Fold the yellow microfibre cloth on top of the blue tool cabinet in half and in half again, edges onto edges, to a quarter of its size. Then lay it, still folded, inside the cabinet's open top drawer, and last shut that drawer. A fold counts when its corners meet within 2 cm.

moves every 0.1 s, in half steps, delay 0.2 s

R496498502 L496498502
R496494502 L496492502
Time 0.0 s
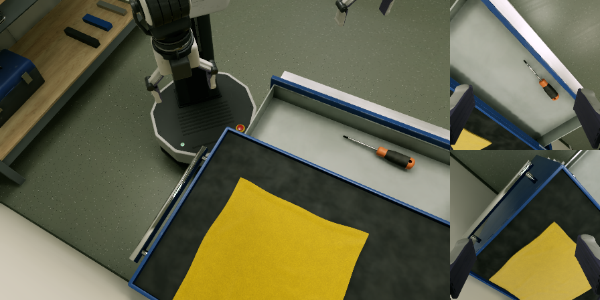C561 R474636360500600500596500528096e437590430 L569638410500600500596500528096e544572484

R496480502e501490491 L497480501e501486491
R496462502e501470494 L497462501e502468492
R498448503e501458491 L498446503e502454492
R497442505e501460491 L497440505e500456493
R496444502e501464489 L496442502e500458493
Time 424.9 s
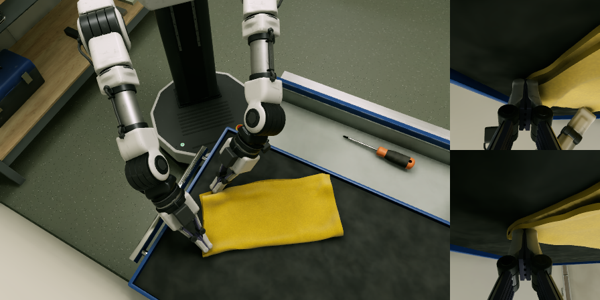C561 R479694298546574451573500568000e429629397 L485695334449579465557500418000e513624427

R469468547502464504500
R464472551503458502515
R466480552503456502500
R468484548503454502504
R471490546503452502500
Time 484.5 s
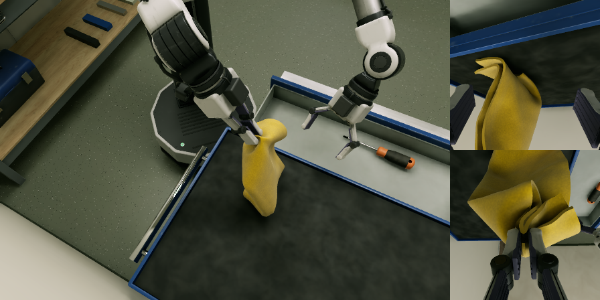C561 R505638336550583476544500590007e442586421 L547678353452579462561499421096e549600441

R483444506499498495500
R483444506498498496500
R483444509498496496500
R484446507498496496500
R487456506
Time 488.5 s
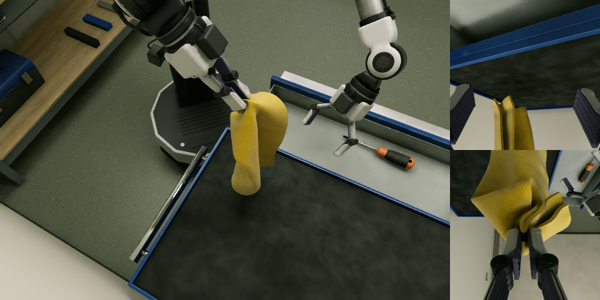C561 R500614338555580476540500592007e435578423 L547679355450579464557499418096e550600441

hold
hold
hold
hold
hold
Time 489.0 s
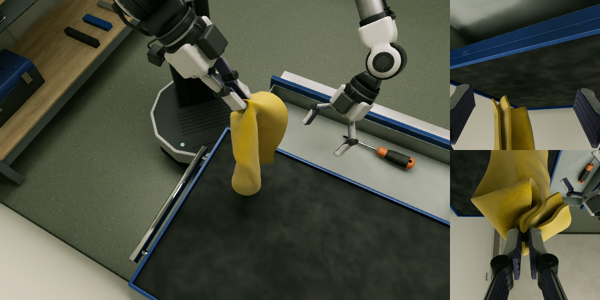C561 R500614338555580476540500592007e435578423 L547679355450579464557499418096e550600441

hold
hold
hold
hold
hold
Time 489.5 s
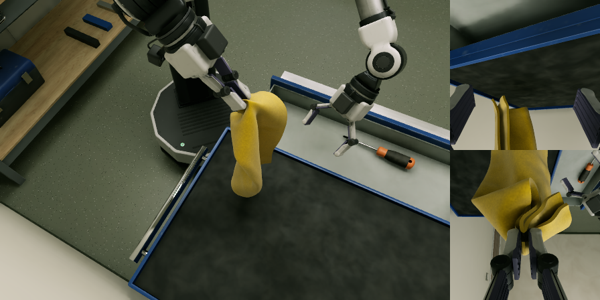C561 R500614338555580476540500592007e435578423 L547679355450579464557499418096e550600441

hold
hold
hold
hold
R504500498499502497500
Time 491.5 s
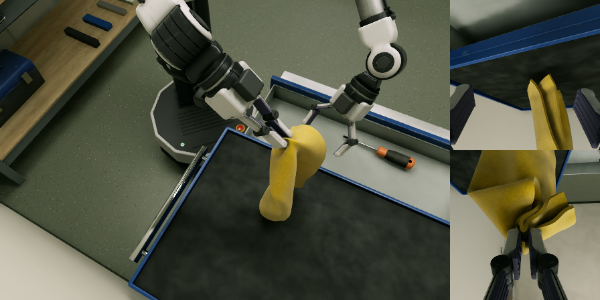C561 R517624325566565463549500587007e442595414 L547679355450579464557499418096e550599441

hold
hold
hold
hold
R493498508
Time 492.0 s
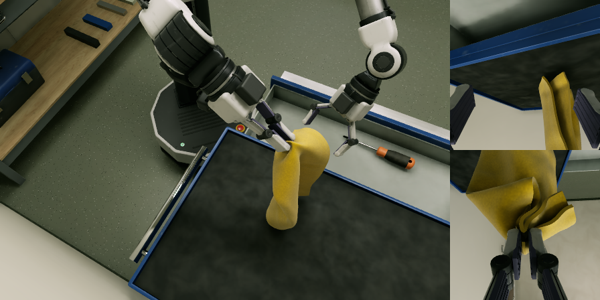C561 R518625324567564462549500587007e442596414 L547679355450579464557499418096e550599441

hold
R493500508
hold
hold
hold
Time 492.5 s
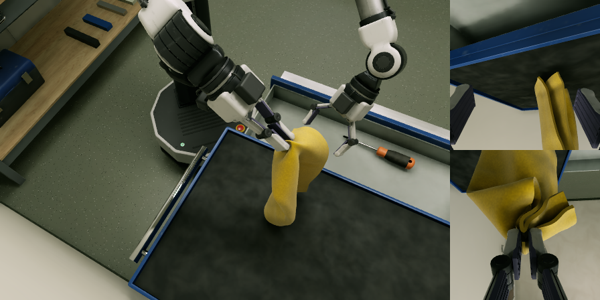C561 R517625324567564462549500587007e442595415 L547679355450579464557499418096e550599441

hold
hold
hold
hold
hold
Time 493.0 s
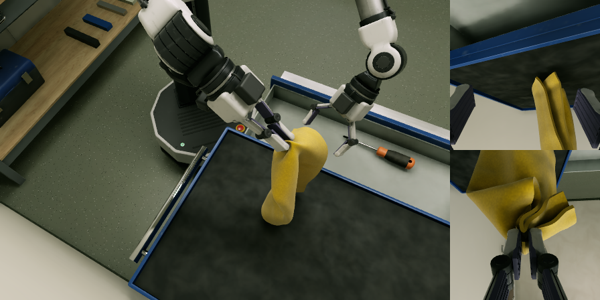C561 R517625324567564462549500587007e442595415 L547679355450579464557499418096e550599441

hold
hold
hold
hold
hold
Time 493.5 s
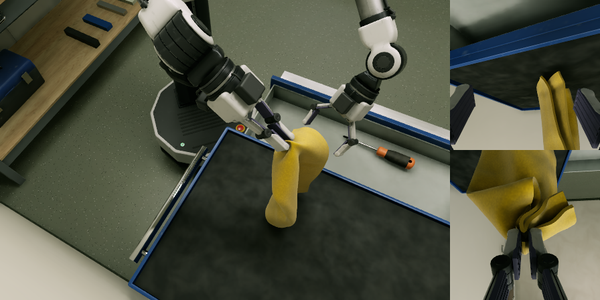C561 R517625324567564462549500587007e442595415 L547679355450579464557499418096e550599441

hold
hold
hold
hold
R489510507502500504500
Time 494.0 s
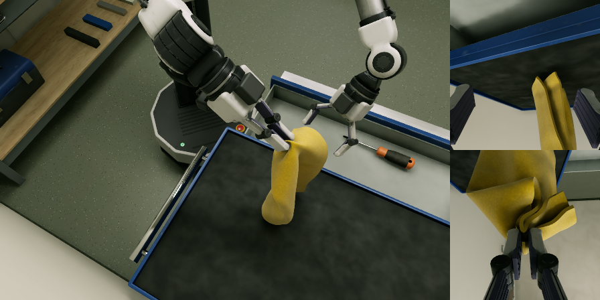C561 R517625324567564462549500587007e442595415 L547679355450579464557499418096e550599441

R482524511504498509500
R475540516507498516500
R470548515510496519500
R467552518511496520500
R464550519510496519500
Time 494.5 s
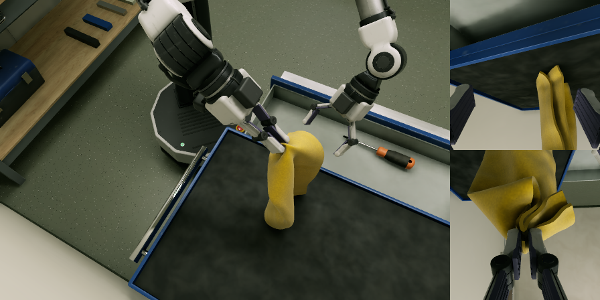C561 R515629325564569465548500587007e442595415 L547679355450579464557499418096e550599441

R463546520507496516500
R459542523506496513500
R457540524507494511500
R457538524506494510500
R456540521506494510500
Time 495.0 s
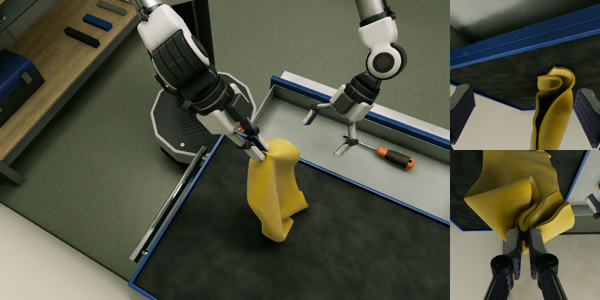C561 R507642329554580472545500589007e441593415 L547679355449579464557499418096e550599441

R455540523505494512500 L497498501
R455538523505494512500
R456536525504496509500
R454532524503498506500
R454532524503500506500
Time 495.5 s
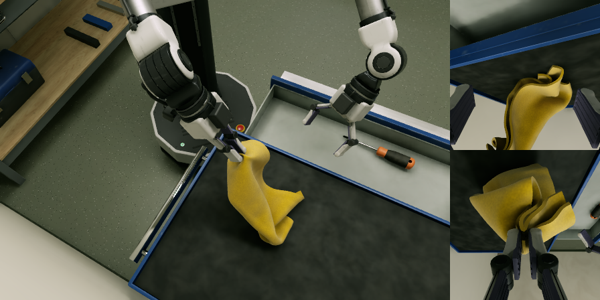C561 R497652333547585478541500591007e438589416 L547679355449579464557499418096e550600441

R452532523503500506500
R452532523503500506500
R452530523503500506500
R455528523503500506500
R463522520
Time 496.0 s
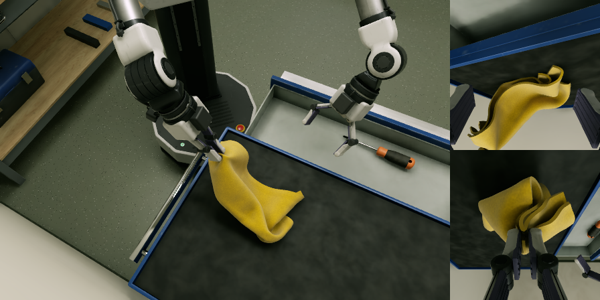C561 R486661339543588481540500592007e435583418 L547679355449579464557499418096e550600441

R473516515
R486508508501500503500
hold
hold
hold
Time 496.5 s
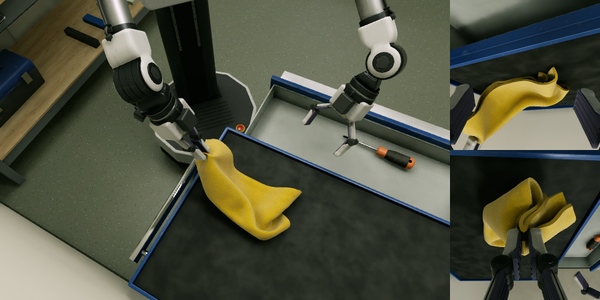C561 R478666342541590482540500592007e432581419 L547679355450579464557499418096e550600441

hold
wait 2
R500496500
hold
hold
R498500503
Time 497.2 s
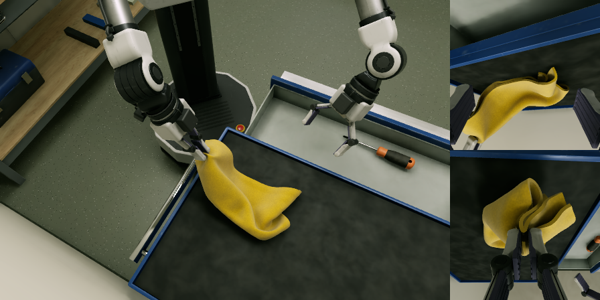C561 R478666342540590482540500592007e432581419 L547679355450579464557499418096e550600441

hold
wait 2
R489498507
R477500512
R465500517
R459502520
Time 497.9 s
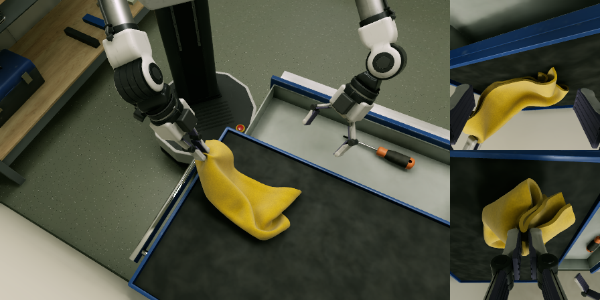C561 R478666342540590482540500592007e432581419 L547679355450579464557499418096e550600441

R455502523
R455502523
R455502523
R456502521
R465502517
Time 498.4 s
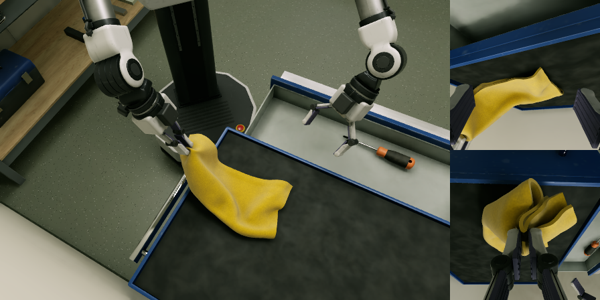C561 R467667347540590482540500592007e426576420 L547679355449579464557499418096e550600441

R477502512
R489500507
hold
hold
hold
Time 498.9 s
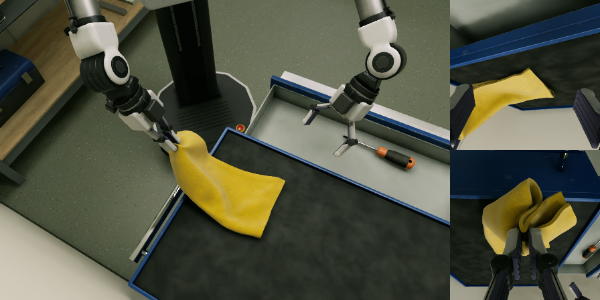C561 R461668349540590482540500592007e420573421 L547679355450579464557499418096e550600441

L498498503
hold
L498498503500500500493
L491500495503496499500
L478502485505488496484
L463506472508478493500
L454506464509472492484
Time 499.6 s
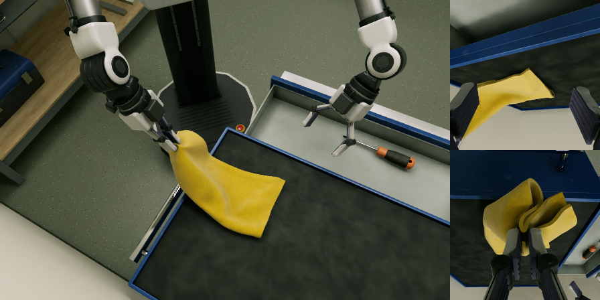C561 R461667349540590482540500592007e421573421 L547679355450579464557500418089e550600441

L449508460510468490500
L448508459510468490483
L449510460511466488500
L449512464511464488488
L453516473509468492500
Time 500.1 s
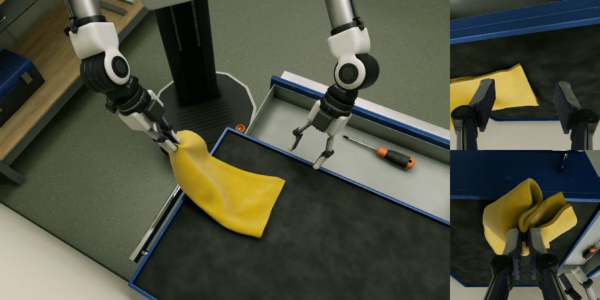C561 R461668349540590482540500592007e421573421 L536681345464585462575501434053e537601436

L458518485507476495490
L464522495506480497500
L467524502506482497495
L472522505505484496500
L479516504504490498500
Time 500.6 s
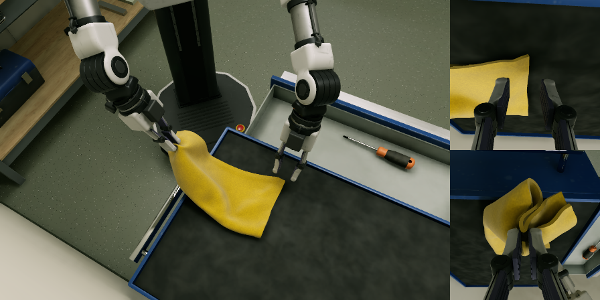C561 R461668349540590482540500592007e421573421 L526686339480591463589501454032e525606432

L488508505501494498500
hold
hold
hold
hold
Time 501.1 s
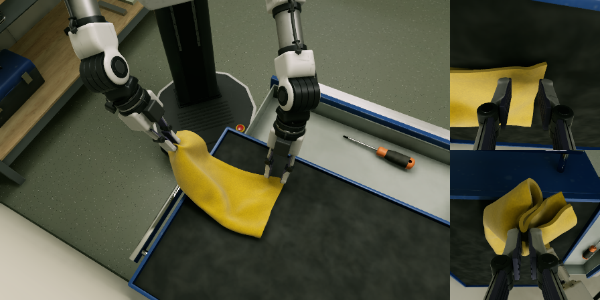C561 R461668349540590482540500592007e421573421 L521690339485592464592500461028e521608431

hold
L502500504
hold
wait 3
L500502500
L499504495
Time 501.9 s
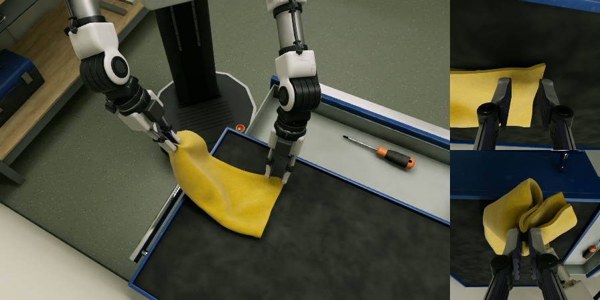C561 R461668349540590482540500592007e421573421 L521690339485592464592500461028e521608431

L500506493
L500504493500500500500
L500506496
L500508500
L501508503
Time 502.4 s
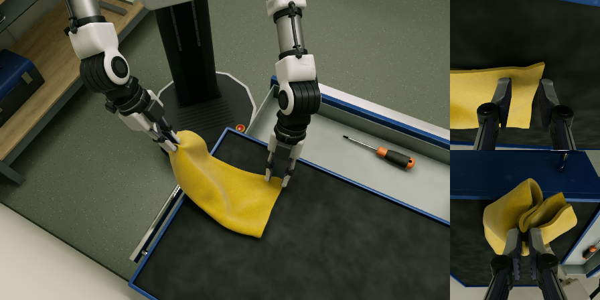C561 R461668349540590482540500592007e421573421 L521691337485592464592500461028e521611430

L500510504
L500512504
L500512504
L500512504
L500510504
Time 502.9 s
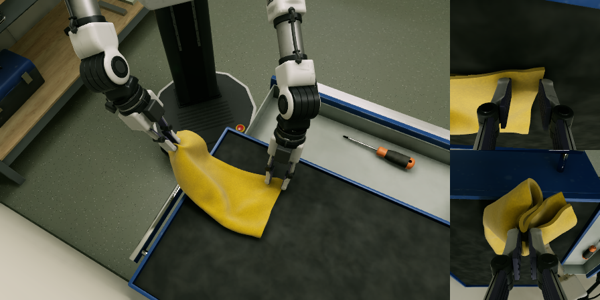C561 R461668349540590482540500592007e421573421 L521694336485592464592500461028e522614429

L500498504
hold
hold
hold
hold
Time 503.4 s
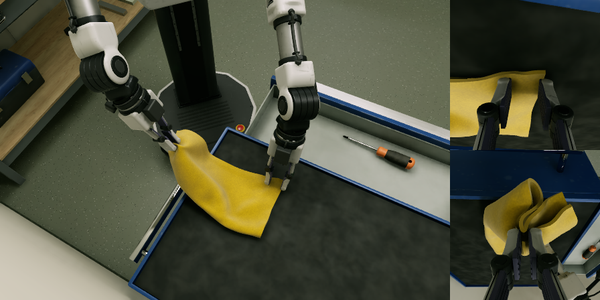C561 R461668349540590482540500592007e421573421 L521695336484592464592500461028e522615429

hold
L500500504500500500492
hold
hold
hold
L501500503500500500490
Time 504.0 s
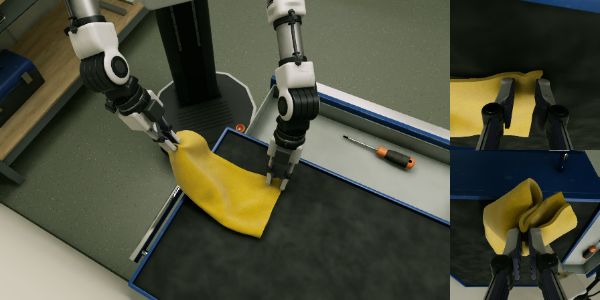C561 R461668349540590482540500592007e421573421 L521695336484592464592501461020e522614429

L501502503500500500490
L500502504500500500494
L500502504500500500495
hold
hold
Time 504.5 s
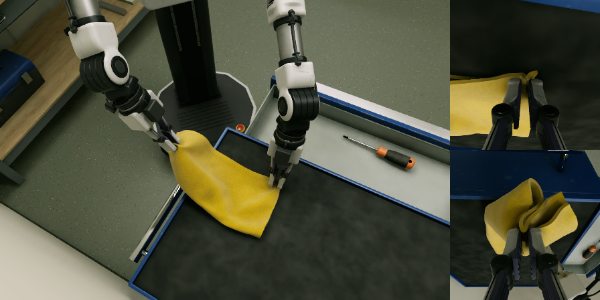C561 R461668349540590482540500592007e421573421 L521695336484592464592501461005e522615429

hold
L501502503500500500490
hold
hold
hold
hold
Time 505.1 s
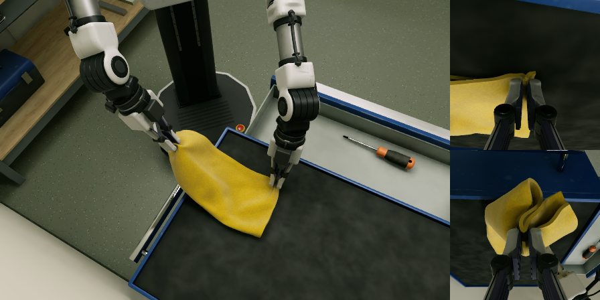C561 R461668349540590482540500592007e421573421 L521695336484592464592501462004e522615429

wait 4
L499492502
L496480500
L493468496
L491458495
L491454495
L493456496
L495466497
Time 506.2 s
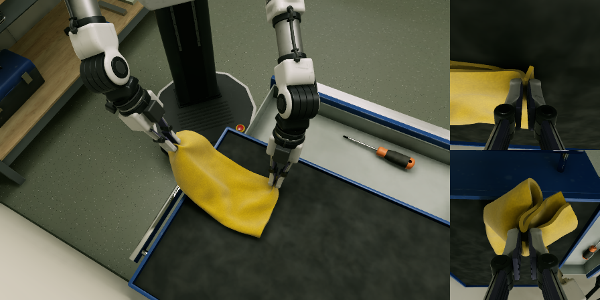C561 R461668349540590482540500592007e420573421 L520690335485592464592501462004e521614430

L497478498
L499488502
hold
hold
hold
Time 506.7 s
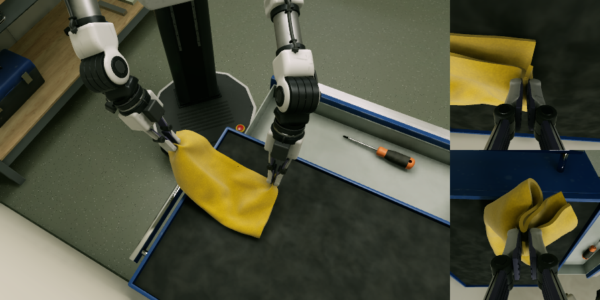C561 R461668349540590482540500592007e421573421 L519683333485592464592501462004e520613430

hold
L493486496496500500500
L486474488490500501500
L480460479486500504500
L477452475484500504500
L473448471482500503500
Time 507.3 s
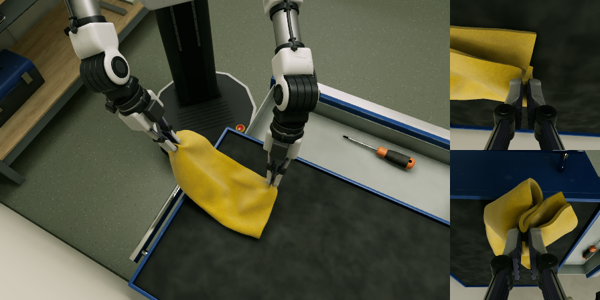C561 R461668349540590482540500592007e421573421 L518681332484591462592500462004e520612430

L474448469479500504500
L471454467478500506500
L472458461474500508500
L468466456468498512500
L467470453463498513500
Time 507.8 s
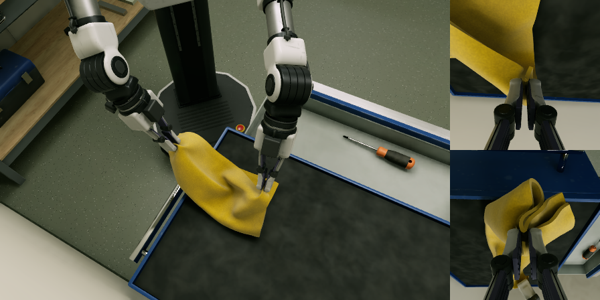C561 R461668349540590482540500592007e421573421 L512669323481584448592497462004e517611430

L467474453463500513500
L469476454464500511500
L475482463469500510500
L483486477477500508500
L492492491
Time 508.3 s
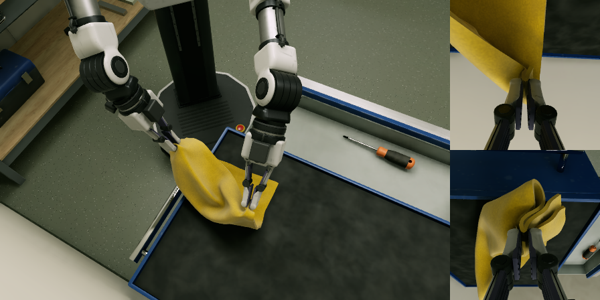C561 R461668349540590482540500592007e421573421 L503663311474564428593496463004e515615429

L499496502
hold
hold
hold
hold
